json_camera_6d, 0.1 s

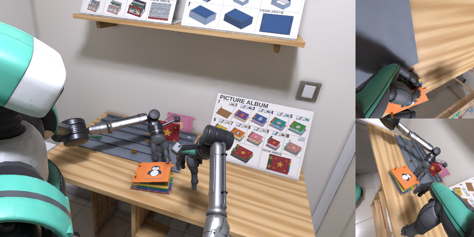R 30 179 782, -8 90 44, -39 -43 81, 86, tips 16 -4 124, 24 97 126, 6 97 125, -10 41 66, -21 39 60. L -40 179 999, 22 52 -83, -11 -83 -55, 0, tips 15 -38 124, 24 -53 126, 7 -53 126, -10 -43 55, -22 -41 51. Base. Camera 679, 8 -89 -45
{"right": {"position": [0.030, 0.179, 0.782], "rotation": [-0.918, 0.108, -0.382, -0.390, -0.431, 0.814], "gripper": 0.086, "thumb": [0.016, -0.004, 0.124], "index": [0.024, 0.097, 0.126], "middle": [0.006, 0.097, 0.125], "ring": [-0.010, 0.041, 0.066], "little": [-0.021, 0.039, 0.060]}, "left": {"position": [-0.040, 0.179, 0.999], "rotation": [0.970, -0.210, 0.122, -0.109, -0.827, -0.552], "gripper": 0.000, "thumb": [0.015, -0.038, 0.124], "index": [0.024, -0.053, 0.126], "middle": [0.007, -0.053, 0.126], "ring": [-0.010, -0.043, 0.055], "little": [-0.022, -0.041, 0.051]}, "base": [0.000, 0.000, 0.000]}

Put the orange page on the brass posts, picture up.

{"right": {"position": [0.030, 0.179, 0.782], "rotation": [-0.918, 0.108, -0.382, -0.390, -0.430, 0.814], "gripper": 0.085, "thumb": [0.016, -0.004, 0.124], "index": [0.024, 0.097, 0.126], "middle": [0.006, 0.098, 0.125], "ring": [-0.010, 0.041, 0.066], "little": [-0.021, 0.039, 0.060]}, "left": {"position": [-0.040, 0.179, 0.999], "rotation": [0.970, -0.209, 0.123, -0.108, -0.828, -0.551], "gripper": 0.003, "thumb": [0.015, -0.037, 0.124], "index": [0.024, -0.055, 0.126], "middle": [0.007, -0.055, 0.126], "ring": [-0.010, -0.043, 0.055], "little": [-0.021, -0.041, 0.051]}, "base": [0.000, 0.000, 0.000]}
